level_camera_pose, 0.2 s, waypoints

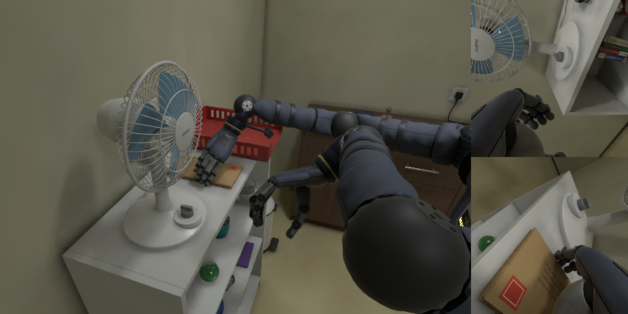R -66 521 759, -39 90 18, -33 4 -94, 96, tips 15 -13 122, 20 113 121, 4 111 123, -12 106 121, -28 104 103. L 79 415 414, -32 78 -53, 91 9 -41, 48, tips 14 -15 124, 21 -78 125, 4 -79 125, -12 -79 122, -27 -81 109. Camera 855, 0 53 85, 100 0 0
R483630440461590518467504406096t500500500i500500500m500500500r500500500l500500500 L520604354468578447591509459048t500500500i500500500m500500500r500500500l500500500

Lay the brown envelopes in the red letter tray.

R483630440462590519467506406096t500509502i501489504m500494501r500499501 L520604354467577446590509458048m500501500
